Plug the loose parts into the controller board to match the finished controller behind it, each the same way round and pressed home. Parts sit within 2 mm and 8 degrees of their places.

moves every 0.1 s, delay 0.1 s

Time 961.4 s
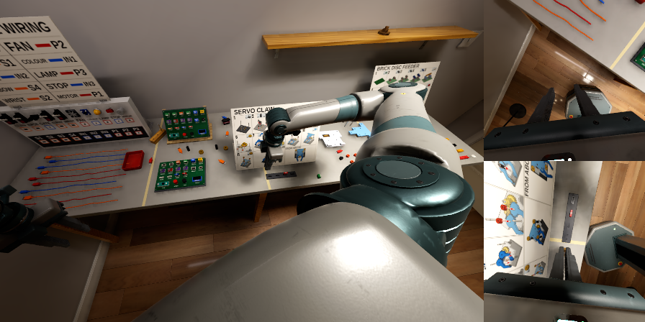C554 R524653347500600500512499401004e604573353 L366645273499600500566500575050e342545198 E467554

R417494496
R417495496
R417497495
R417498496501499501500
R418499496e415509509
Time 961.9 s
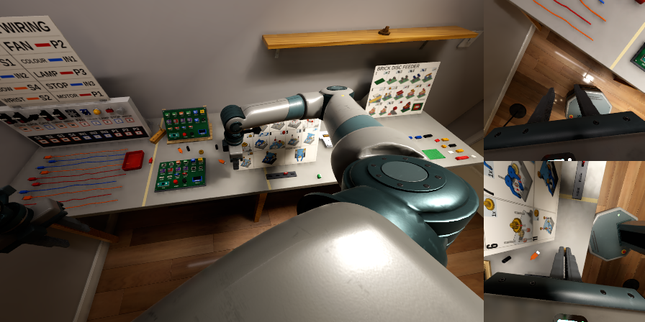C554 R488651346501600499513499401004e567583364 L366645273500600500566500575050e342545198 E467554

R418499496
R418499496
R417500496
R418500497
R418501497
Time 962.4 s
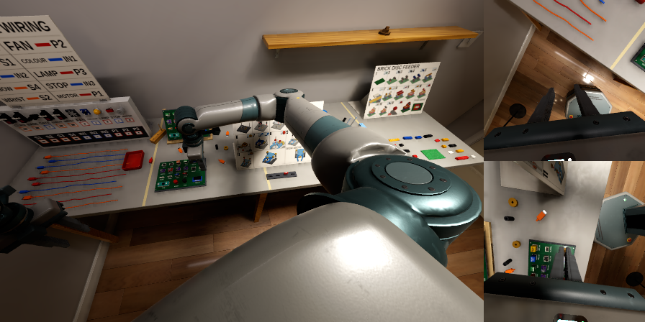C554 R452651344501600499513499401004e531585363 L366645273500600500566500575050e342545198 E467554

R418503497
R419505497
R422509497501499501500
R430513498
R449517499e450499470
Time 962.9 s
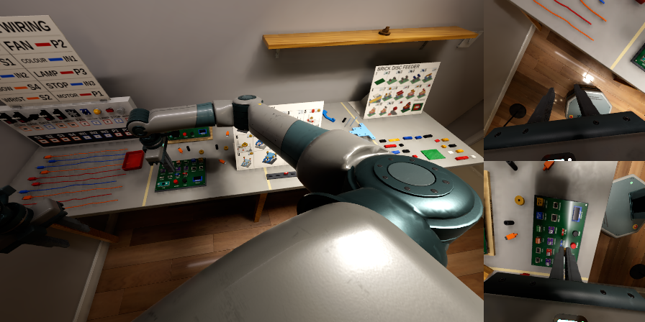C554 R417654343501600499514499401004e498584350 L366645273500600500566500575050e342545198 E467554

R469518500
R487513501
hold
hold
hold
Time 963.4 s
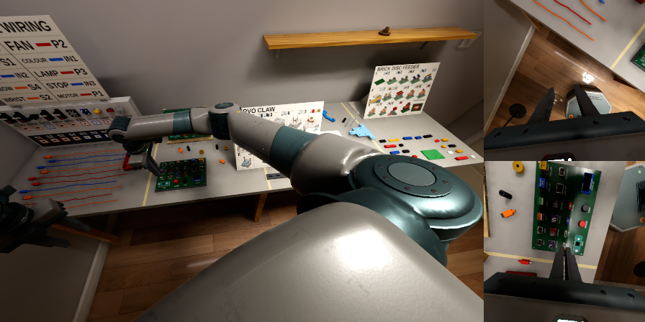C554 R405660343500600500514500401004e491585345 L366645273500600500566500575050e343545198 E467554

hold
hold
hold
R503499500
hold
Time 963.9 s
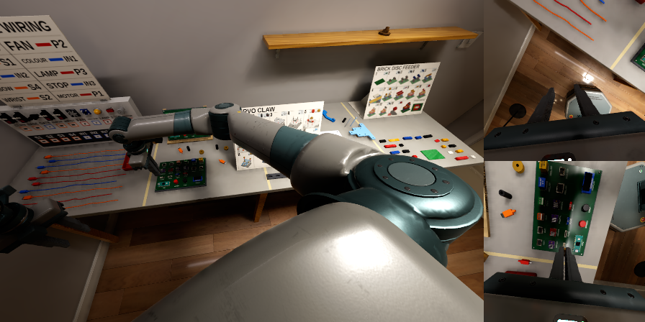C554 R406660343500600500514500401004e491585345 L366645273500600500566500575050e343545198 E467554

hold
R502499500
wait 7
R502504500
R502510500
R502515500
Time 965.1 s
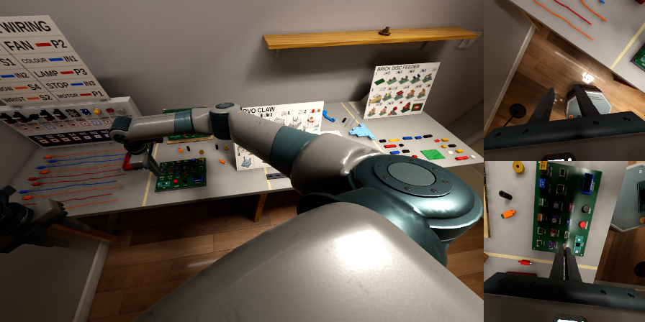C554 R406661343500600500514500401004e491586345 L366645273500600500566500575050e343545198 E467554

R501515500
R501512500
R501509499
R501508499
R501507499
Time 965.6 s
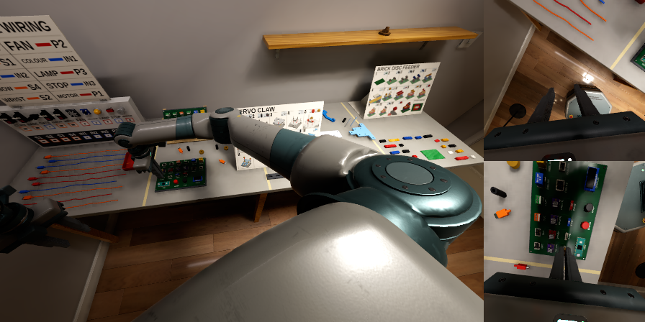C554 R406666343500600500514500401004e491589344 L366645273500600500566500575050e343545198 E467554

R502507500
R502507500
R502509500
R502511500
hold
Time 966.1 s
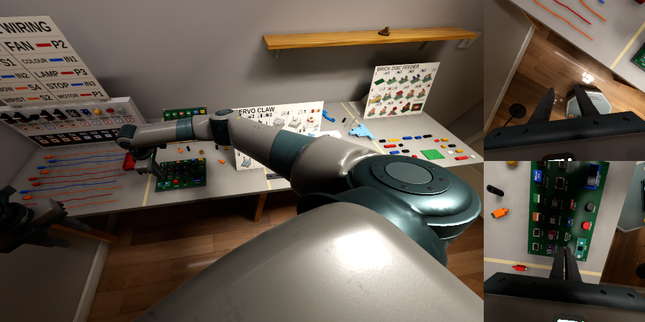C554 R405668344500600500514500401004e490590344 L366645273500600500566500575050e342545198 E467554

R502510499500500500500
hold
hold
R502503499
R502498499
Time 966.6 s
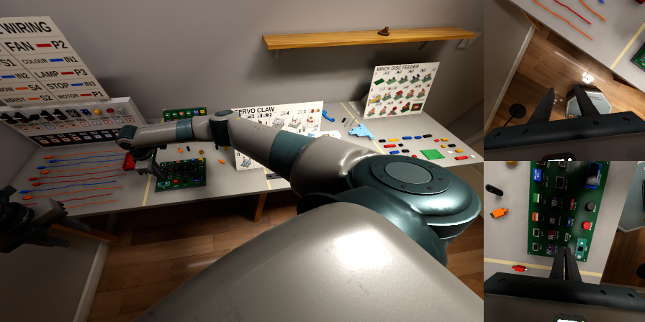C554 R405669344500600500514500401004e490590343 L366645273500600500566500575050e342546199 E467554

R502497499
hold
hold
R502498499500500500510
R502498499500500500509
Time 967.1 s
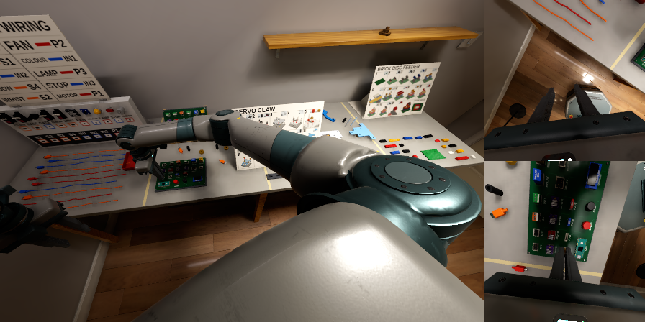C554 R406668343500600500514500401004e491590343 L366645273500600500566500575050e343545197 E467554

hold
R501499500
hold
hold
hold
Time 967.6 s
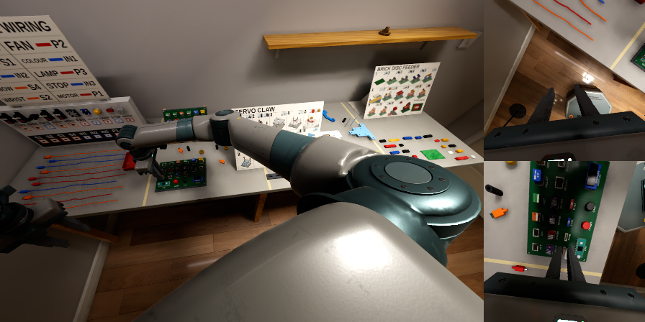C554 R406668343500600500514500401013e491590343 L366645273500600500566500575050e343545198 E467554

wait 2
R502491500
R503483500
R509472500
R520467500e517485518
R542468501
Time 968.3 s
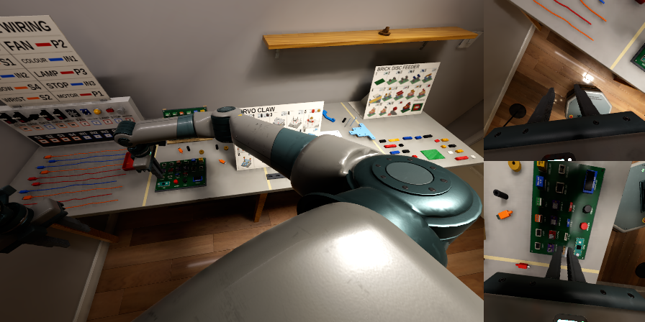C554 R408661343500600500514500401013e494587347 L366645273500600500566500575050e343545198 E467554

R563474503500500500503
R578483503
R585490503
R587494502499501499500
R587496503e578499520
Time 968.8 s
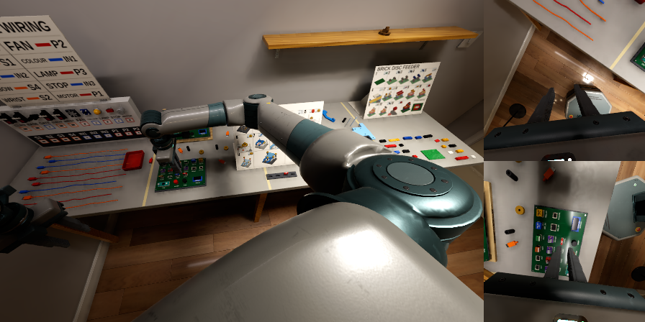C554 R438653344499600501514501401016e523586360 L366645273500600500566500575050e342545197 E467554

R587498502
R587499502499500499503
R588500502
R587499503
R587500503499501499500
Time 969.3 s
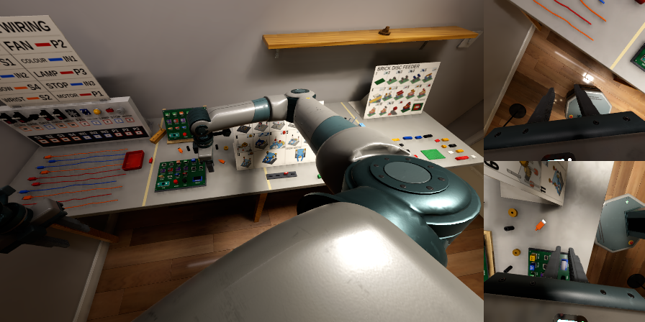C554 R475652346499600501513501401019e558584364 L366645273500600500566500575050e342545197 E467554

R587500503499501499503
R587500503
R587500502
R586500502e583472471
R586501502
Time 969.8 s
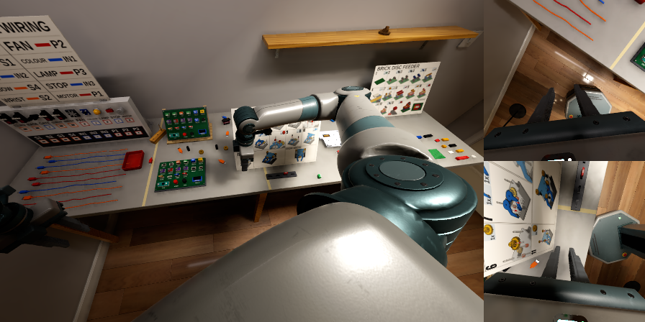C554 R511653347499600501513501401022e596576356 L366645273500600500566500575050e342545197 E467554

R586501502
R585502502
R581506502500501499500
R574510502
R555515502
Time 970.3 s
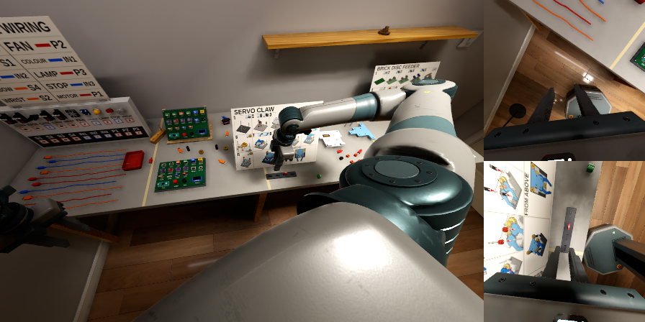C554 R546655349500600500512500401022e627561337 L366645273500600500566500575050e341545198 E467554

R535516501
R515512500
hold
R501501499
hold
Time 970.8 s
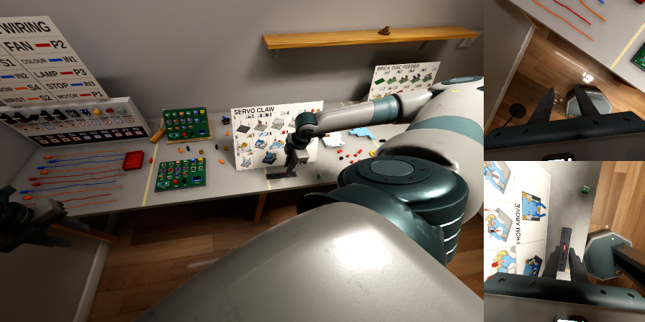C554 R556660349500600500512500401022e632558331 L366645273500600500566500575050e342545198 E467554

hold
hold
hold
R498499499
hold
hold
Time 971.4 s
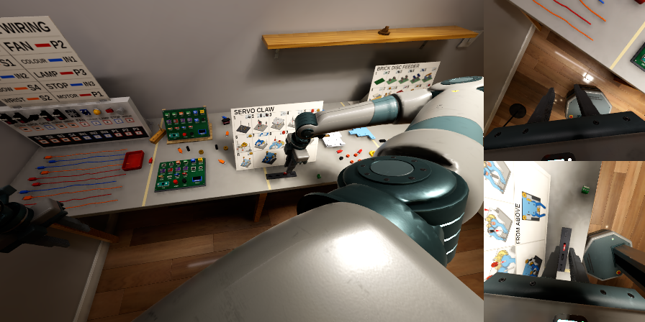C554 R555660349500600500512500401022e631558332 L366645273500600500566500575050e342545198 E467554

hold
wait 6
R501506499
R501514499500501500500
R501523499
R500526499
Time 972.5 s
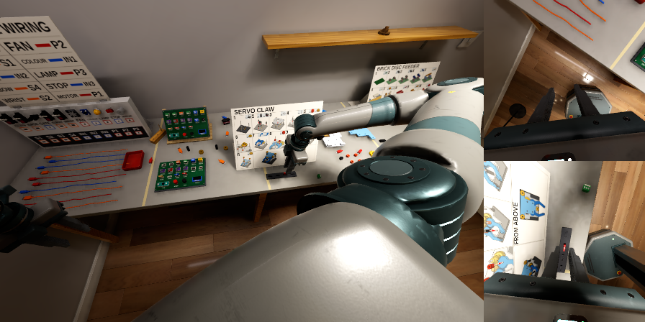C554 R555664349500600500511500401022e630560333 L366645273500600500566500575050e342545198 E467554

R500522499
R500514499
R501507499
hold
hold
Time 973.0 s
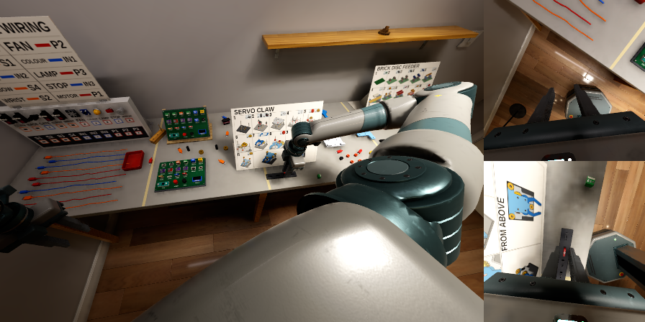C554 R555670349500600500511500401022e629563334 L366645273500600500566500575050e342545198 E467554

R500499499500500500478
hold
hold
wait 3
R500497499
R500495499
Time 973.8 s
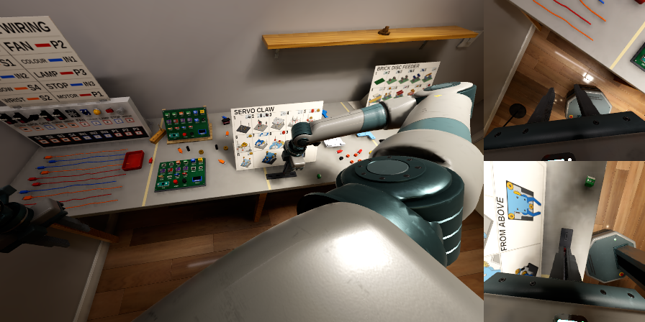C554 R555670349500600500511500401004e629563334 L366645273500600500566500575050e342545198 E467554

R500492500
R500489500
R499479499
R494469499
R478464498
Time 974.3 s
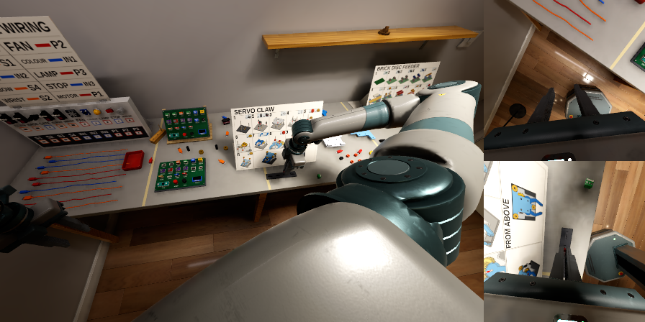C554 R555665349500600500511500401004e630560333 L366645273500600500566500575050e342545198 E467554

R458466498
R438473497e459524538
R426481497500499500500e442529547
R419487496
R417491496
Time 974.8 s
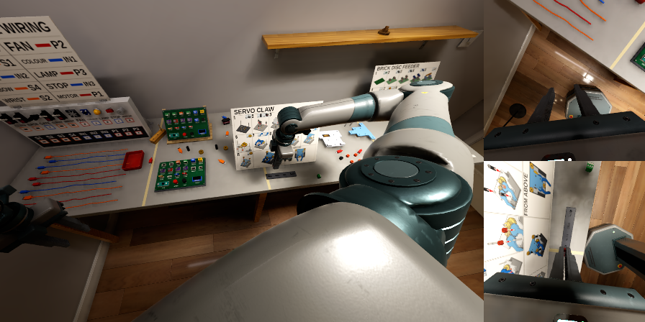C554 R533653349500600500511500401004e613569347 L366645273499600500566500575050e341545198 E467554

R417494495
R417496496
R417497496500499500500e413521530
R417498496
R417498496
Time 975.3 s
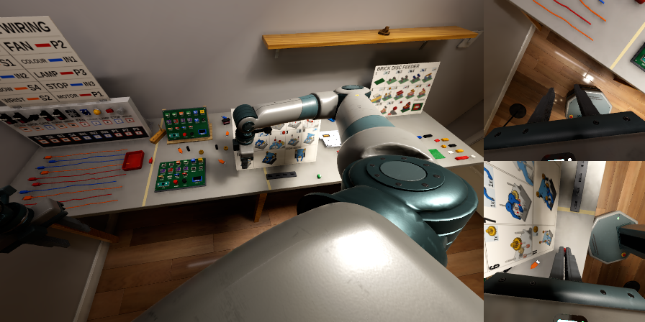C554 R497651347501600500512500401004e577580362 L366645273499600500566500575050e342545198 E467554

R417499496
R417499496
R418500496
R418501496501499501500
R418501497
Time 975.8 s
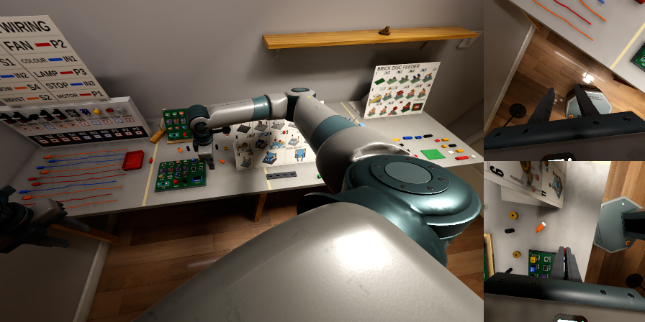C554 R461651346501600499513499401004e540584364 L366645273500600500566500575050e342545198 E467554

R418503497e421498485
R418505497
R422510497501499502500
R429514497
R449518498
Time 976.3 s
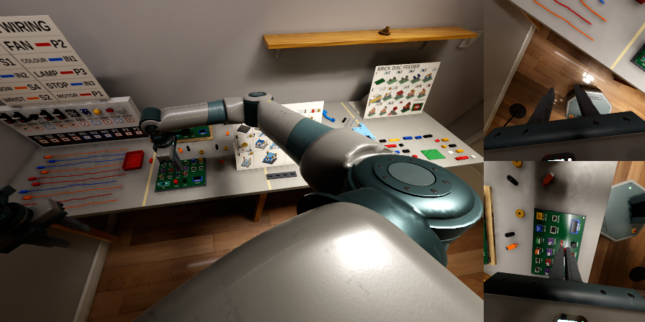C554 R426654344502600499514499401004e507584355 L366645273500600500566500575050e342545198 E467554

R470518500
R488513501
hold
hold
hold
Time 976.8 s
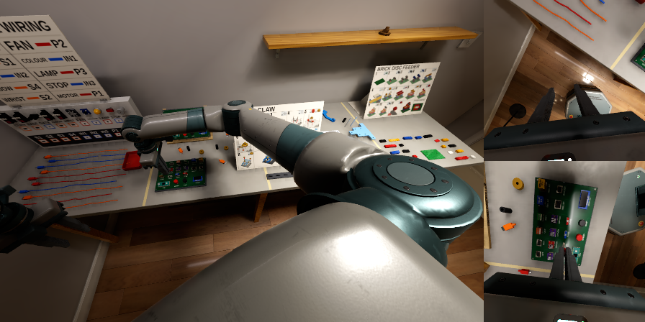C554 R415659344500600500514500401004e500586351 L366645273500600500566500575050e342545198 E467554

R501500500
hold
hold
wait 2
R502498500
R503498501
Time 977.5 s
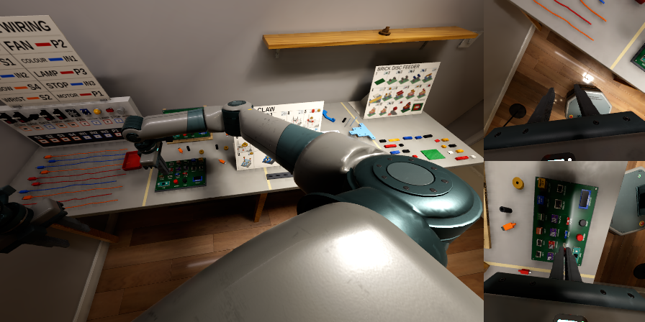C554 R415660344500600500514500401004e500586351 L366645273500600500566500575050e342545198 E467554

hold
hold
hold
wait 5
R501505499
R502511499
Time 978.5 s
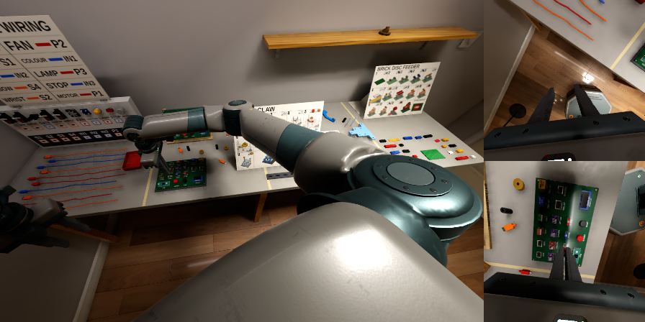C554 R415660344500600500514500401004e500586351 L366645273500600500566500575050e342545198 E467554

R502516499
R502516500
R501513500
R501510499
R501507499
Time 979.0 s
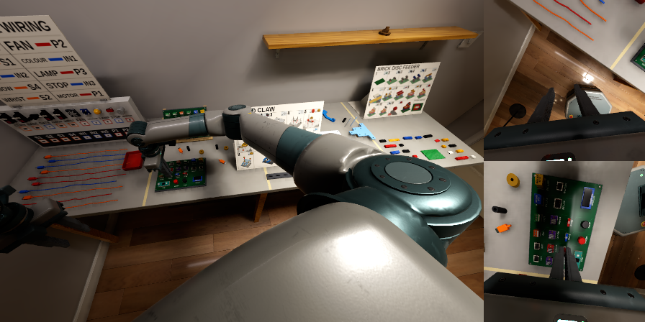C554 R415666344500600500514500401004e500590349 L366645273500600500566500575050e342545198 E467554

R501507500
R501507500
R501507500
R502508500
R502511500
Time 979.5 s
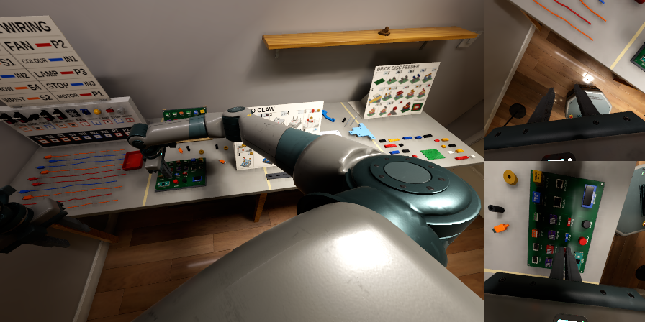C554 R415668345500600500514500401004e499591349 L366645273500600500566500575050e342545198 E467554

hold
hold
R502509499
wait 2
R502503499
R502498499
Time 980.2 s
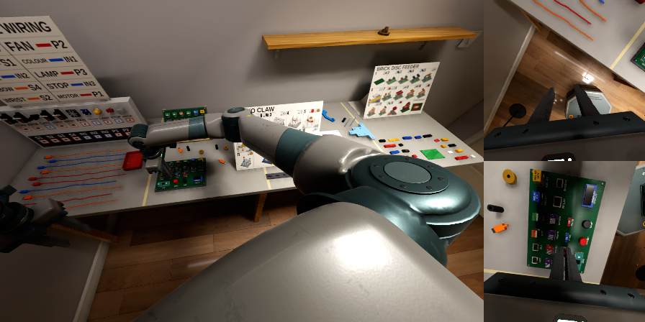C554 R414669345500600500514500401004e499591349 L366645273500600500566500575050e342545198 E467554

R502497499
hold
hold
R502497499500500500510
R502498499500500500509
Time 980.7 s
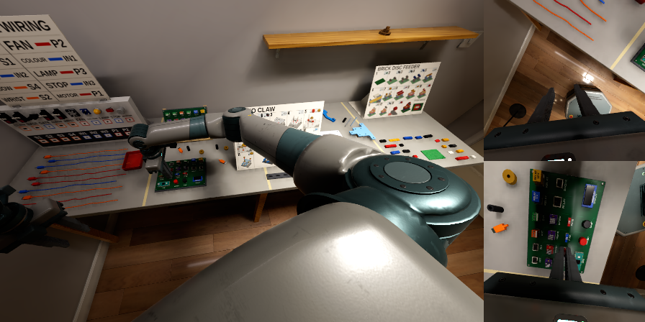C554 R415668344500600500514500401015e500591349 L366645273500600500566500575050e343545197 E467554

hold
hold
R501500500
hold
hold
R501492500
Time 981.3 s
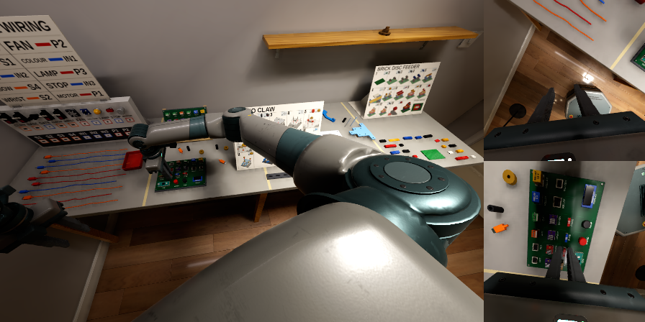C554 R415668344500600500514500401013e500591349 L366645273500600500566500575050e342545198 E467554

R503484500500499500500
R508473500500495500500e505484510
R518466500500491500503
R537464500500486500500
R556467501500483500503
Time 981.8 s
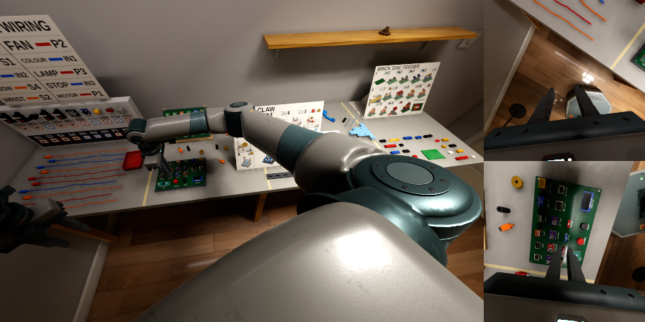C554 R419659344500600500521500402016e505585354 L366645273500600500566500575050e343545198 E467554

R571473501499482500500
R579478500499482499500
R581483500499483499500
R582487500499483499503e573489517
R582490500499484499500e575489512
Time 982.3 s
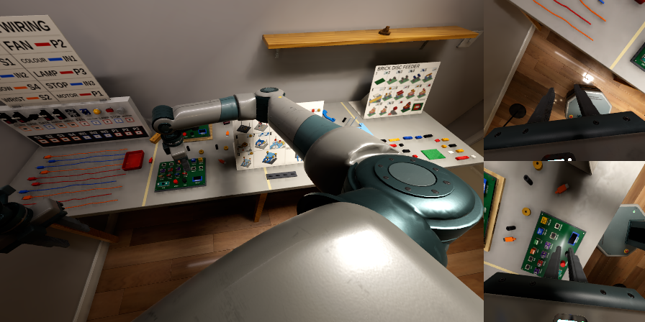C554 R448649345499600501545501411020e535581365 L366645273500600500566500575050e342545197 E467554

R583492500499484499500e576488507
R583494500500484499500e578488502
R583495500500484499504
R583497500499484499500
R583498499499485499500
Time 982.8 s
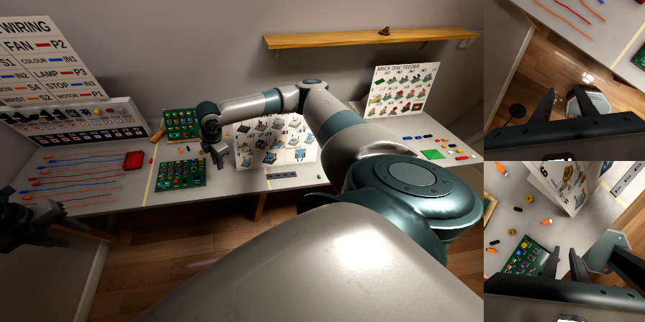C554 R483646345499600501565501424024e569576365 L366645273500600500566500575050e342545197 E467554

R583500499499485499500
R582500499500484499504
R582500500500484499500
R582500500500484499500
R582501500499485499500
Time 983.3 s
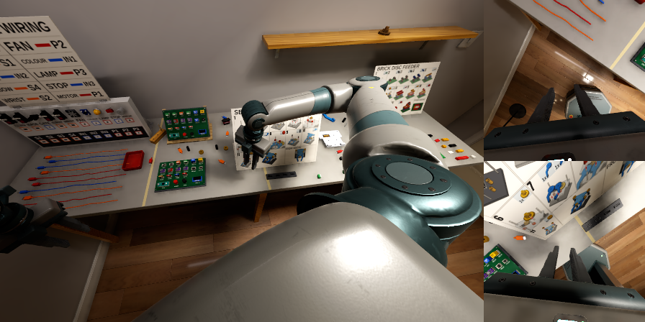C554 R518646345500600501581501442028e605568353 L366645273500600500566500575050e342545198 E467554

R581503500499485500500
R581505500500485500500
R581506499500484500500
R581507499500484499500
R580509500500484499500
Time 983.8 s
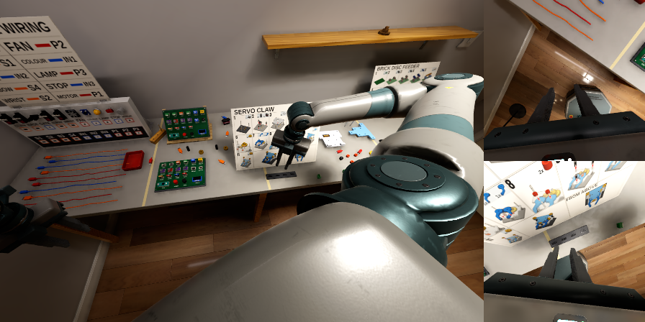C554 R552648346499600500593501462028e635553328 L366645273500600500566500575050e341545198 E467554

R579512500500484500500e535468444
R578514500500483500500e530471446
R574518500501482500500
R567521500501481500500
R549522499501483499500
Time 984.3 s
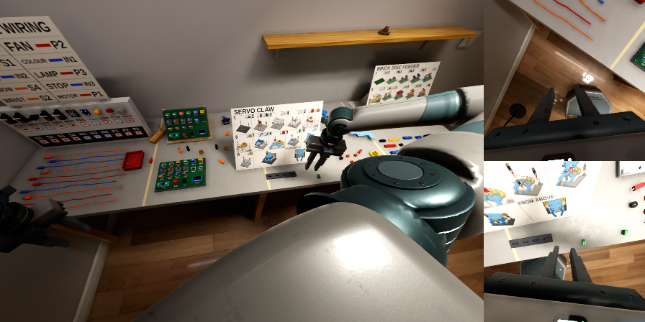C554 R586655346499600500599501486028e647541306 L365645273500600500566500575050e341545198 E467554

R530519499500487499500
R514512499500492499500
hold
hold
R500499499
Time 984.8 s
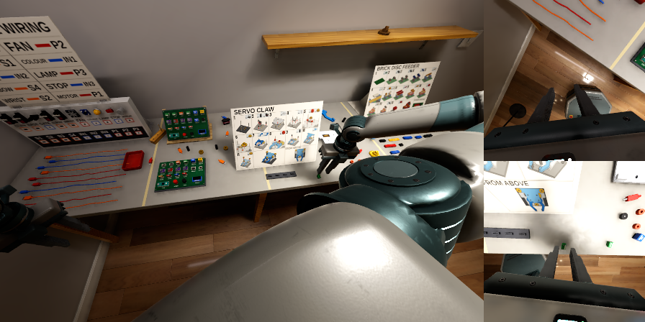C554 R596661346500600500600500502028e647539305 L365645273500600500566500575050e341545198 E467554

hold
hold
hold
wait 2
R498499498
hold
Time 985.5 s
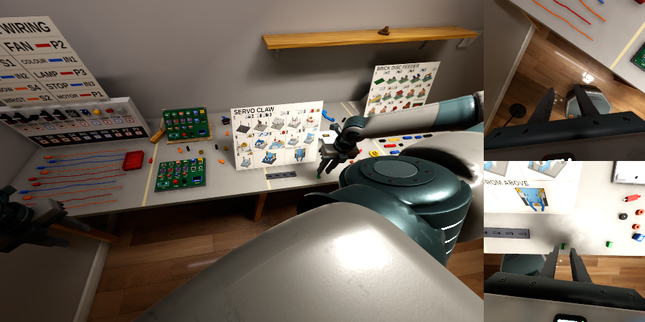C554 R596661346500600500600500501028e647539305 L365645273500600500566500575050e341545198 E467554

hold
hold
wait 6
R500506499500501500500
R500514500
R500523500500502500500
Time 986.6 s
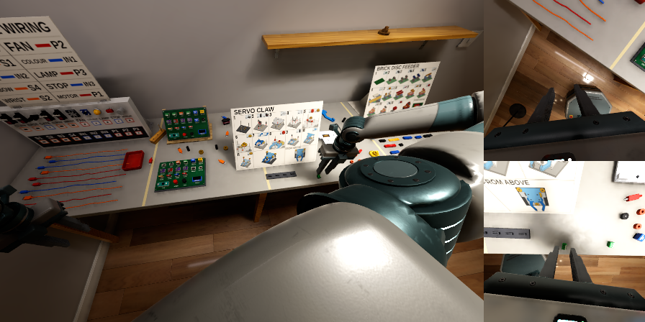C554 R596663346500600500600500501028e647540307 L365645273500600500566500575050e341545198 E467554

R500526500
R500522499
R500514499
R500506499
hold
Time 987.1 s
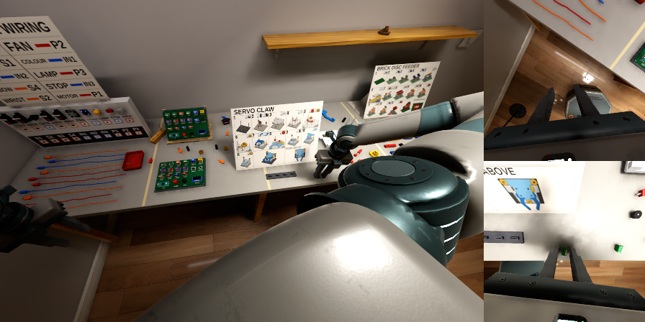C554 R596671346500600500600500500028e645544311 L365645273500600500566500575050e341545198 E467554

hold
R500499499500500500472
hold
hold
hold
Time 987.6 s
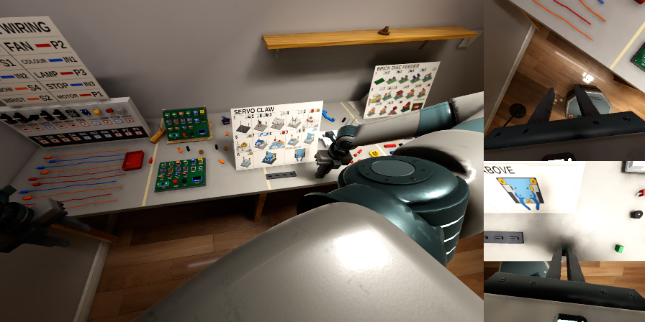C554 R596672346500600500600500499012e645544312 L365645273500600500566500575050e341545198 E467554

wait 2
R500492499
R499483499
R498471499501502500500e507490484
R492463499500505500500e508492482
R475460500500511500500
R456462502500515501500
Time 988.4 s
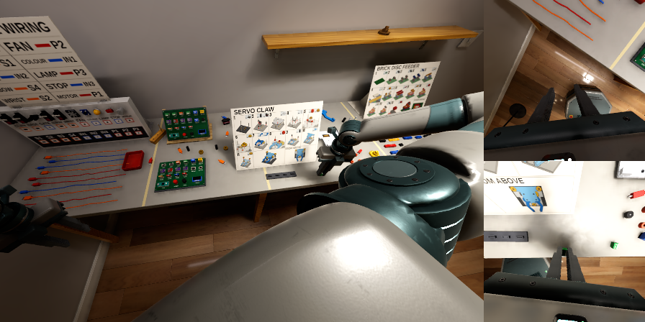C554 R594662346500600500600500496012e647541306 L365645273500600500566500575050e341546198 E467554

R438468504500517500500
R428474505500517500500
R422479506500516500500
R420482505500515500500
R419485505500515501500
